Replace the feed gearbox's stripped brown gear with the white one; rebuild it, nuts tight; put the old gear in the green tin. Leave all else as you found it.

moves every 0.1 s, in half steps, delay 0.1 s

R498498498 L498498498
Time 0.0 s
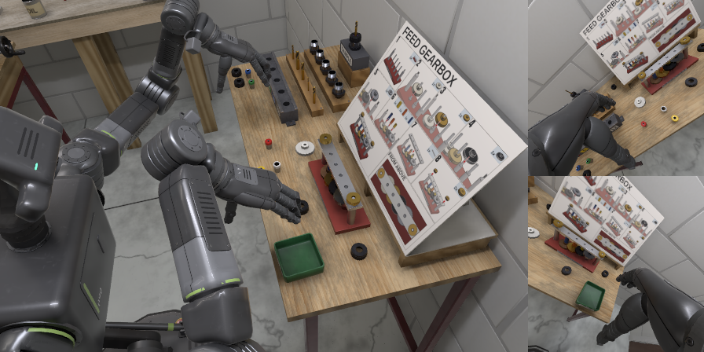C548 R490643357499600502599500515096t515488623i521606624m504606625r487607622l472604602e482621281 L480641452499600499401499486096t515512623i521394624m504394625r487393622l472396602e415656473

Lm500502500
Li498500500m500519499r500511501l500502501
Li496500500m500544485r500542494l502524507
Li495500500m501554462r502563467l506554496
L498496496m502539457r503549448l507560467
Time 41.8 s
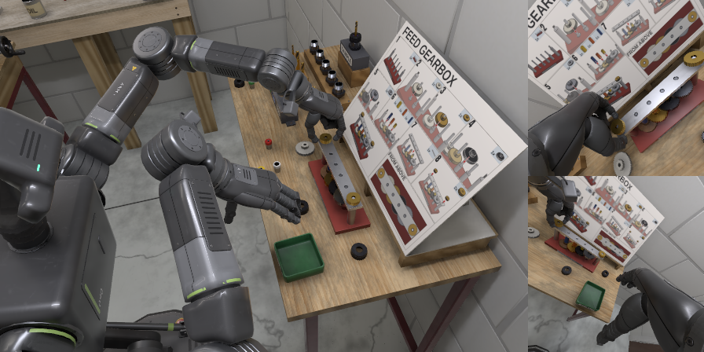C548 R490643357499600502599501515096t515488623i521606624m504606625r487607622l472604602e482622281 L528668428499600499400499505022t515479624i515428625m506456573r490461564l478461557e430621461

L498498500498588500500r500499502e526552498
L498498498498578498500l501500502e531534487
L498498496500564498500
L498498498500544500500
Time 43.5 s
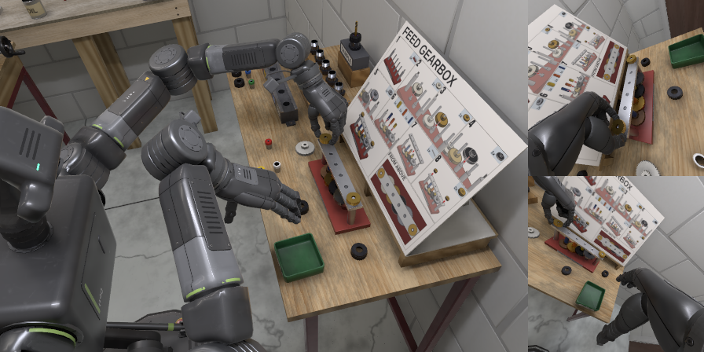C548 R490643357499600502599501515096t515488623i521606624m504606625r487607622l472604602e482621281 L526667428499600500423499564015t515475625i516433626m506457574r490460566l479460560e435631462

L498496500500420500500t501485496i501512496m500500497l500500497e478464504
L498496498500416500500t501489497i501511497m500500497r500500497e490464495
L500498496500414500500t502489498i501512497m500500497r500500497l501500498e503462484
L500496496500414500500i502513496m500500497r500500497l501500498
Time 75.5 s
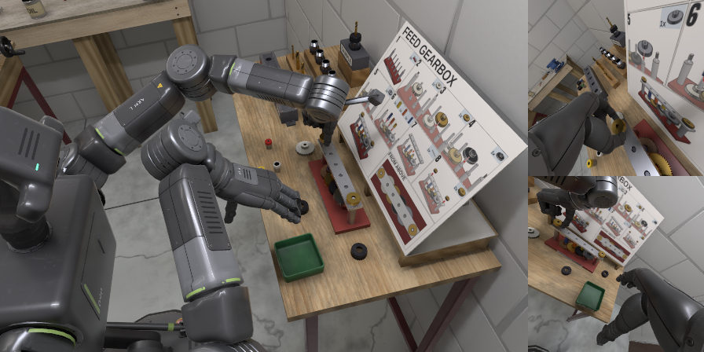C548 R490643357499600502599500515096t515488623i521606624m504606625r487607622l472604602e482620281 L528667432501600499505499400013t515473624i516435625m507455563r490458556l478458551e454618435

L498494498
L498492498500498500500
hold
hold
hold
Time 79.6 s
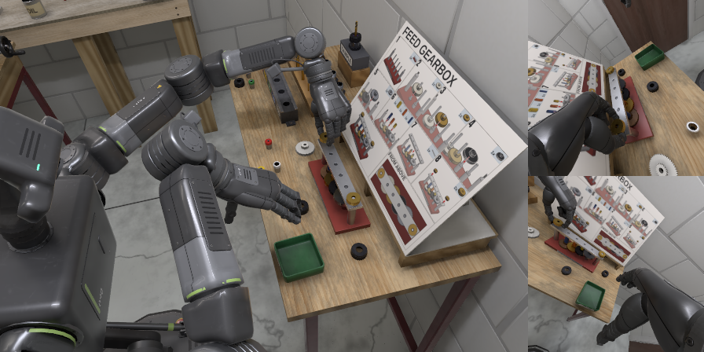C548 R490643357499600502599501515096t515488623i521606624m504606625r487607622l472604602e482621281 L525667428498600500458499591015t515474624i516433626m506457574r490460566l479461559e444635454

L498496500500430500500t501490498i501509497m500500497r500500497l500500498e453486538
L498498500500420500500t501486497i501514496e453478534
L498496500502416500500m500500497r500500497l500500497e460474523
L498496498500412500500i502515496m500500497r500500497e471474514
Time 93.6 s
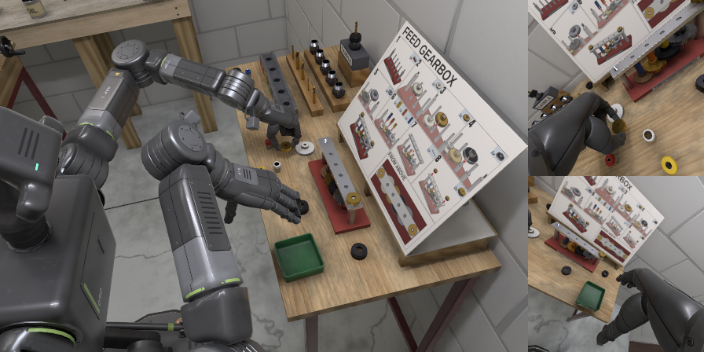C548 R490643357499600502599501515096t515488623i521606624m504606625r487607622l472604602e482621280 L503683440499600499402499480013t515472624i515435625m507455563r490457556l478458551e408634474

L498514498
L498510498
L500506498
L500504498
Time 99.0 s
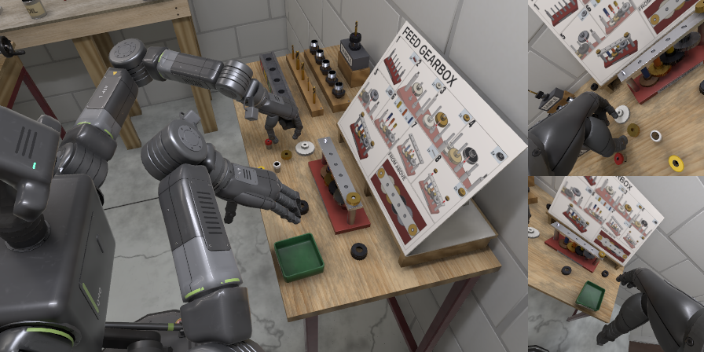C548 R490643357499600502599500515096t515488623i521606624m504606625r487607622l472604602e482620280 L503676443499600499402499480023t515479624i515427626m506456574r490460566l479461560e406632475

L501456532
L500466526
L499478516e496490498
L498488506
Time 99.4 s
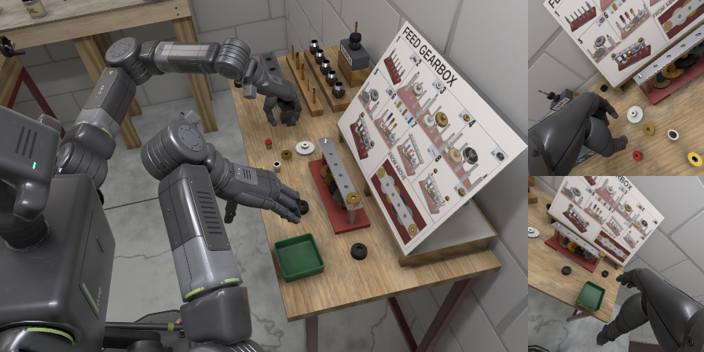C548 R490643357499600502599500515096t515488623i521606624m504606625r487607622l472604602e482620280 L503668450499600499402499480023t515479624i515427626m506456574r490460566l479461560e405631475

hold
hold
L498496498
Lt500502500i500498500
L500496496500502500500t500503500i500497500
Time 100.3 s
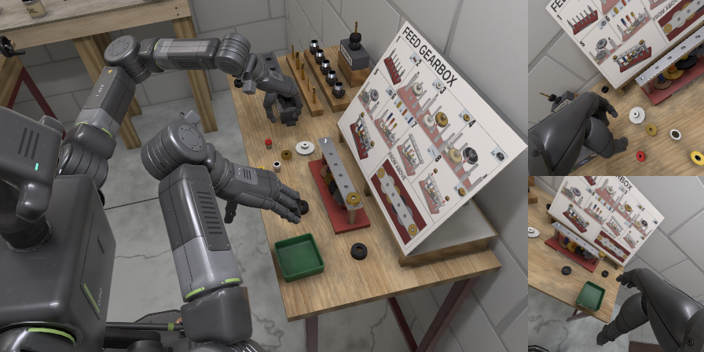C548 R490643357499600502599500515096t515488623i521606624m504606625r487607622l472604602e482621281 L504666450499600499402499483027t515482624i515424626m506456574r490460566l479461560e405630474

L510488477500516500500
L512484471500520498500
L515482467500524498500
L519480462500528500500
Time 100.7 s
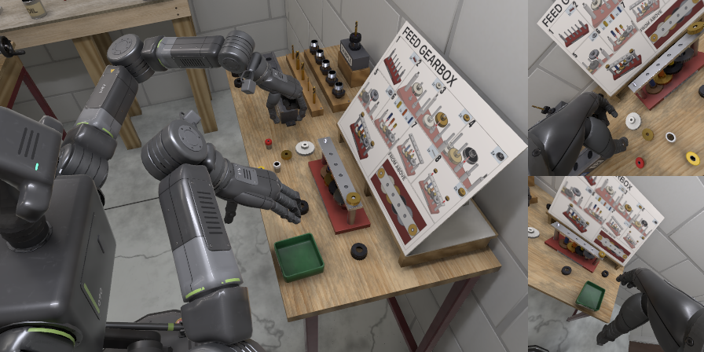C548 R490643357499600502599500515096t515488623i521606624m504606625r487607622l472604602e482621280 L506664445499600499400499495027t515482624i515424626m506456574r490460566l479461560e408629473

L521478458502532500500
L520476454500534500500
L520476454500534500500
L522476454500534498500
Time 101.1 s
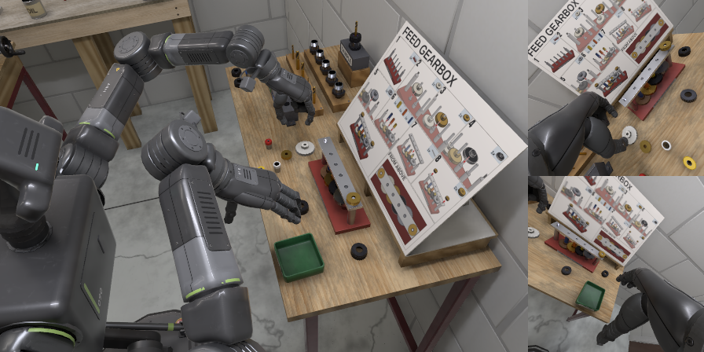C548 R490643357499600502599500515096t515488623i521606624m504606625r487607622l472604602e482621281 L511660437499600499402499518027t515482624i515424626m506456574r490460566l479461560e414626471

L522476454500534498500e538486479
L524478452500534500500e542486475
L524480452500534500500e544490472
L524484450500536500500e546498472
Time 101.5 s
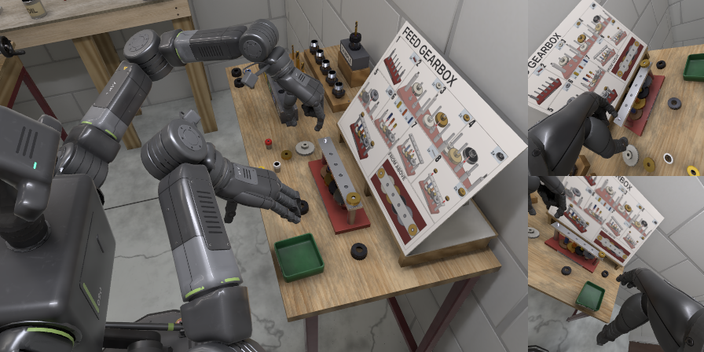C548 R490643357499600502599500515096t515488623i521606624m504606625r487607622l472604602e482620280 L516655427499600500409499542027t515482624i515424626m506456574r490460566l479461560e423624467

L524484448500536500500e546496468
L520490446500534500500
L518496446500534500500
L518494446498534498500
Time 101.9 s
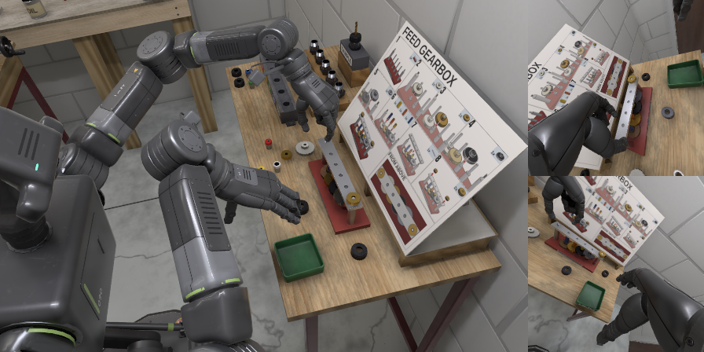C548 R490643357499600502599500515096t515488623i521606624m504606625r487607622l472604602e482621281 L520653418498600500422499562027t515482624i515424626m506456574r490460566l479461560e433623460

L518500446500534500500
L518502448500534500500
L516502447500534500500e545502454
L518502446500536500500
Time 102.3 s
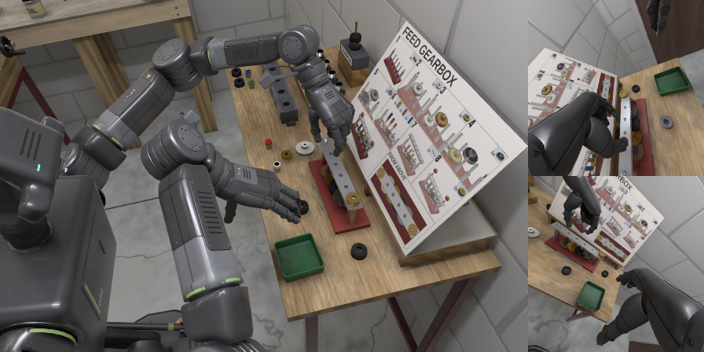C548 R490643357499600502599500515096t515488623i521606624m504606625r487607622l472604602e482621281 L525653406499600500442499582027t515482624i515424626m506456574r490460566l479461560e443624452

L520498446500534500500
L520500446500534500500
L518498444500534498500
L516498447500534498500
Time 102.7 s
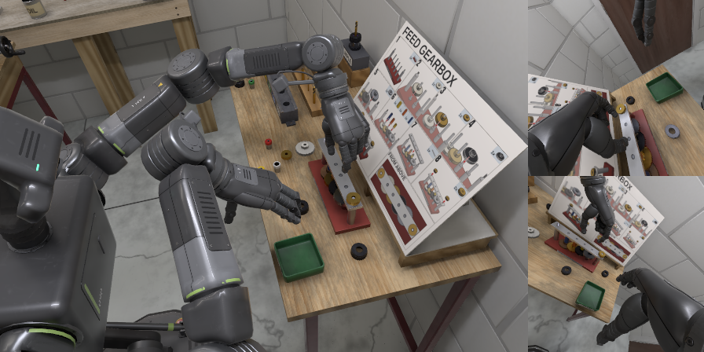C548 R490643357499600502599500515096t515488623i521606624m504606625r487607622l472604602e482621281 L529654396498600500462499593027t515482624i515424626m506456574r490460566l479461560e454625440

L516500451500534500500
L512504455502528500500
L509510459502522500500
L506514471500512500500
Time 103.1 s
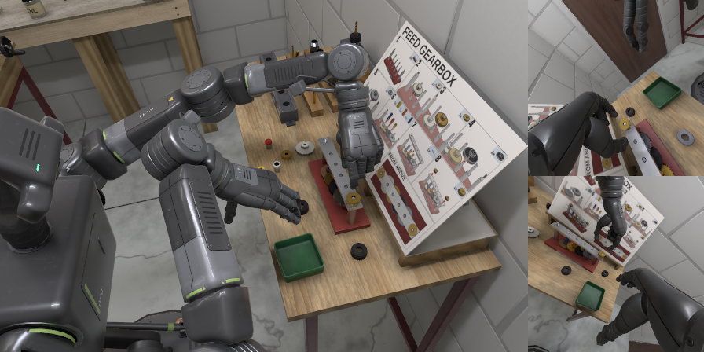C548 R490643357499600502599500515096t515488623i521606624m504606625r487607622l472604602e482621281 L533654385499600501489499599027t515482624i515424626m506456574r490460566l479461560e462626424

L503518482500504500500
L501518492
L498518496
L496512498
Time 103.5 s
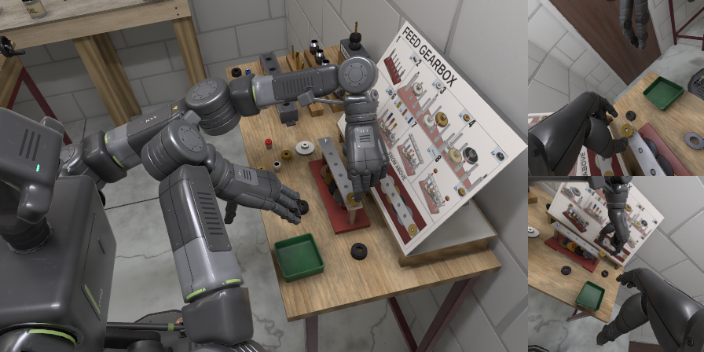C548 R490643357499600502599500515096t515488623i521606624m504606625r487607622l472604602e482621281 L535658381499600501495499600027t515482624i515424626m506456574r490460566l479461560e465628418

L496506500e498498500
Le500496494
hold
hold
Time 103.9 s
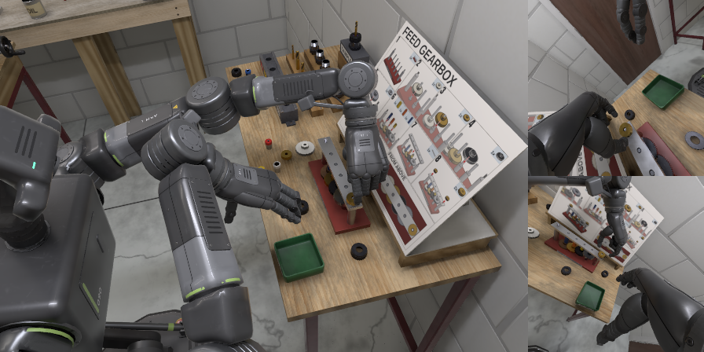C548 R490642357499600502599500515096t515488623i521606624m504606625r487607622l472604602e481620280 L535660381499600501495499600027t515482624i515424626m506456574r490460566l479461560e465628419

hold
hold
hold
hold
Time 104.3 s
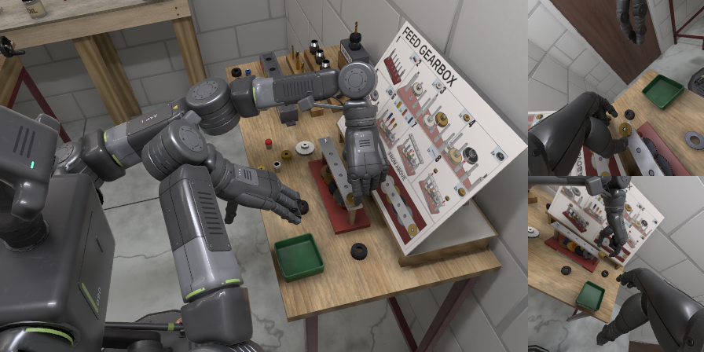C548 R490643357499600502599501515096t515488623i521606624m504606625r487607622l472604602e481620280 L535661381499600501495499600027t515482624i515424626m506456574r490460566l479461560e465629418

hold
hold
hold
L496498500
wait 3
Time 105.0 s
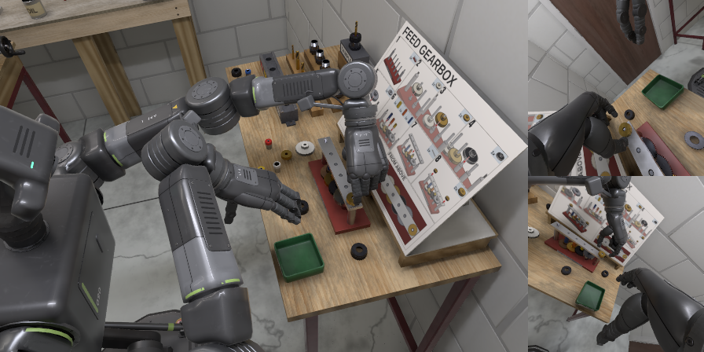C548 R490643357499600502599500515096t515488623i521606624m504606625r487607622l472604602e481620280 L534661381499600501495499600027t515482624i515424626m506456574r490460566l479461560e465629419

L496506498
L496514498
L498522500
L498524502
L498522502
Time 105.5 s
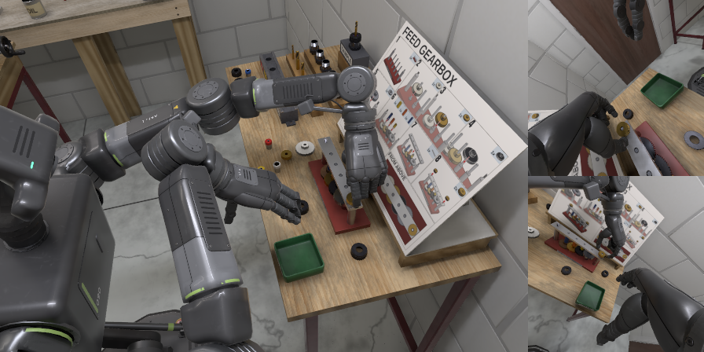C548 R490643357499600502599500515096t515488623i521606624m504606625r487607622l472604602e481620280 L534664381499600501495499600027t515482624i515424626m506456574r490460566l479461560e465630420

L498518502
hold
hold
L496498498
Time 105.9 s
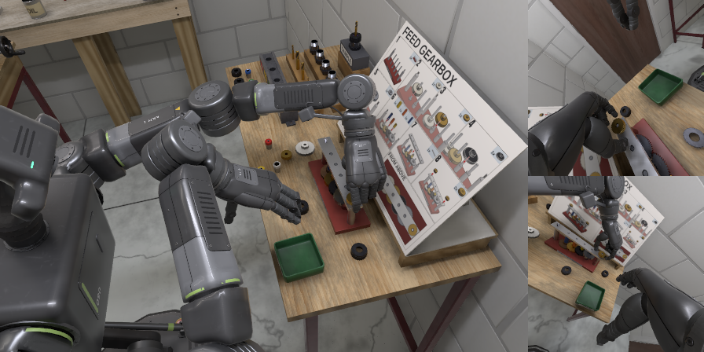C548 R490643357499600502599501515096t515488623i521606624m504606625r487607622l472604602e481620280 L535668381499600501495499600027t515482624i515424626m506456574r490460566l479461560e465633422

hold
hold
Lt500497501i500503500
L498498500t500495501i500505500
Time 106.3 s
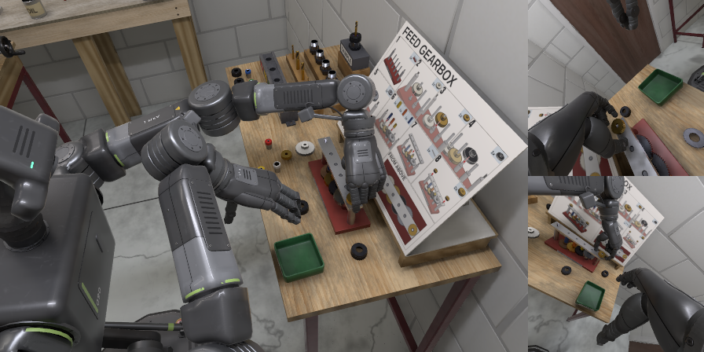C548 R490643357499600502599500515096t515488623i521606624m504606625r487607622l472604602e481620280 L534668381499600501495499600027t515482624i515424626m506456574r490460566l479461560e464633422

Lt500495500i500505500
Lt500494500i500506500
L496498498500498500500t500495500i500506500
Lt500495500i500506500
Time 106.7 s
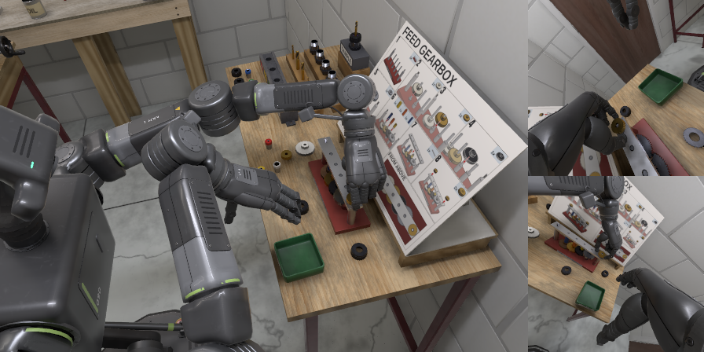C548 R490643357499600502599500515096t515488623i521606624m504606625r487607622l472604602e481620280 L535668381499600501494499600017t515475625i515430626m506456574r490460566l479461560e464633422

L498498500500496500500t500495500i500506500
L498498500500494500500t500497500i500501500
L496498500500492500500t500492497i501510497m500500499r500500499l500500499
L496498498500492498500t501483495i502519494m500500497r500500497l501500497
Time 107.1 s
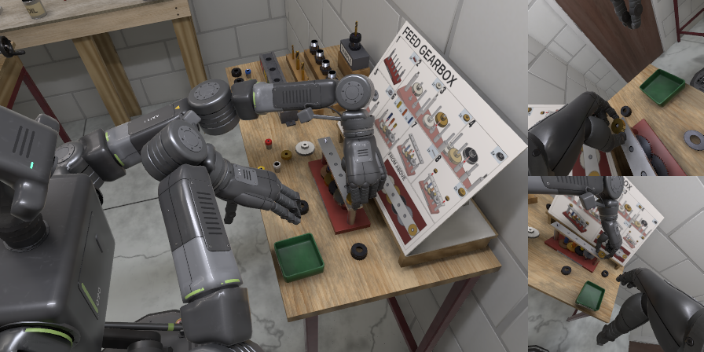C548 R490643356499600502599500515096t515488623i521606624m504606625r487607622l472604602e481620280 L535668381499600501491499600013t515472625i515432626m506456574r490460566l479461560e464633423

L496498498500490500500t502477492i503525491
L498496500500490500500m500500497r500500497l501499497
L498496500500490500500t503477492m500500497r500500497
L498496500500490498500m500500497r500500497l500500498e495492512
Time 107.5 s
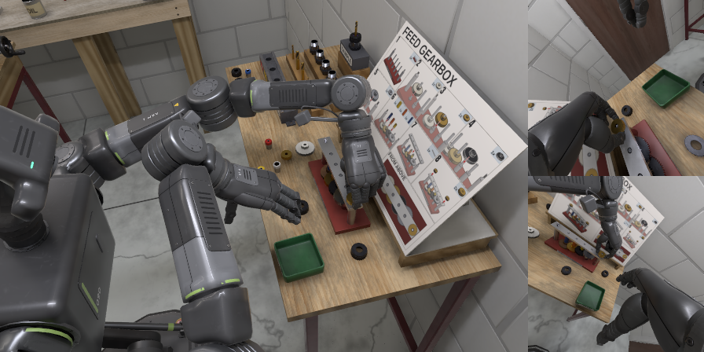C548 R490643357499600502599501515096t515488623i521606624m504606625r487607622l472604602e481620280 L535668381499600501485499599011t514471624i515434625m506456571r490460563l479461556e463633426

L498496500500490500500m500500497r500500497l500500498
L498496500500490500500
L498496500500490500500t503478493m500500497r500499497l500499498
L496496500500492500500
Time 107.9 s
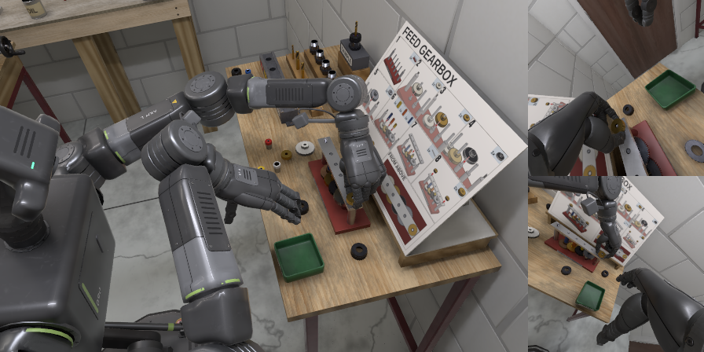C548 R490643357499600502599500515096t515488623i521606624m504606625r487607622l472604602e481620280 L535668381499600500477499597011t515471624i515434625m506456567r490460559l479460554e461632429

L496496500500492500500m500500497l500499498
L498496502500490498500
L496496502500490498500m500499498r500499499l500499499
L496496502500490500500
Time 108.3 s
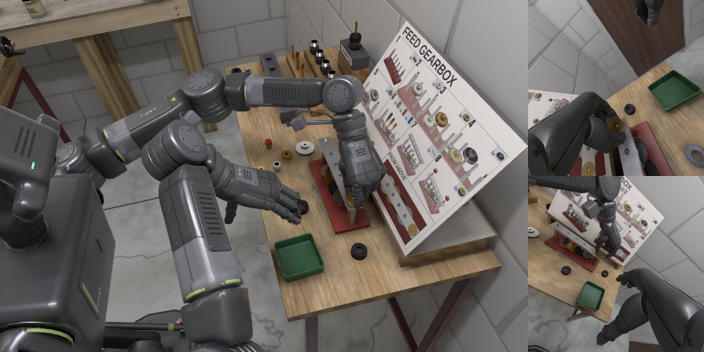C548 R490643356499600502599501515096t515488623i521606624m504606625r487607622l472604602e481620280 L535668381499600500471500596011t515471624i515434625m506456564r490459557l478459551e460631432

hold
Lr499499499
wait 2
Lt503481494i504522493r500499500
L498496500502498500500t502482495i503520494
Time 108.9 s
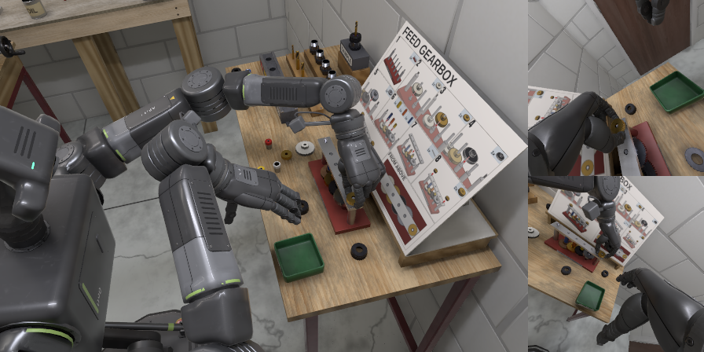C548 R490643356499600502599500515096t515488623i521606624m504606625r487607622l472604602e481620280 L535668381499600500467500594012t515471624i515434625m506455563r490458556l478458551e459631433

L498496500502492500500t502484495i503519494
L498498500500484500500i503518494
L498498500500468500500t502485496i503518495
L498496500500452500500i503517495e478474530
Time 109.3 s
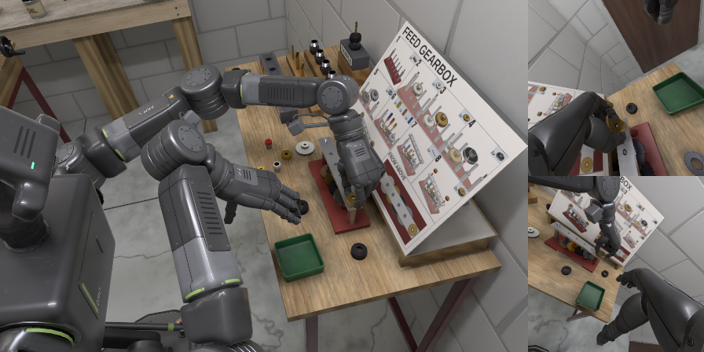C548 R490643357499600502599500515096t515488623i521606624m504606625r487607622l472604602e481620280 L535668381499600500459499591012t515471624i515433626m506455563r490457556l478458551e459631434

L498496500500434500500e470458530
L498498500500422500500t502486496e470448522
L498498500502416498500e474440504
L498498500502414500500i501516495e481434483
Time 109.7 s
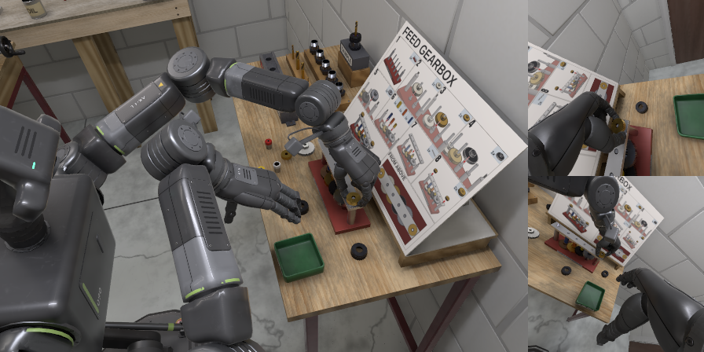C548 R490643357499600502599500515096t515488623i521606624m504606625r487607622l472604602e481620281 L536668380498600500420499560012t515471624i516433626m506455563r490457556l478458551e453623440

L498498500500414500500e487430463
L498498500500412500500t501486496e496432444
L498498500502412500500e505446431
L498498500502410500500
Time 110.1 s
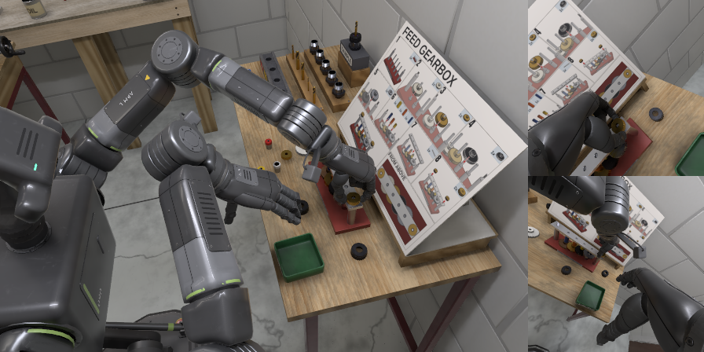C548 R490643356499600502599501515096t515488623i521606624m504606625r487607622l472604602e482621281 L537668381499600499400499509012t516471624i515433625m506455563r490457556l478458551e450608433

L498498500500410500500e525494432
L498496500500410500500e538526443
L498498500502414500500e541538441
L498498500502416500500
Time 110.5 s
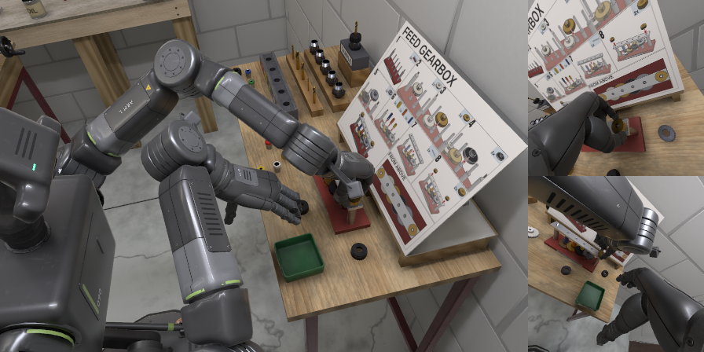C548 R490643356499600502599501515096t515488623i521606624m504606625r487607622l472604602e482620281 L538668382499600498416499446012t516472624i515434625m506455563r490457556l478458551e455606420

L498498498500428500500
L498496498500442500500
L496496500502460500500
L496498498502474500500
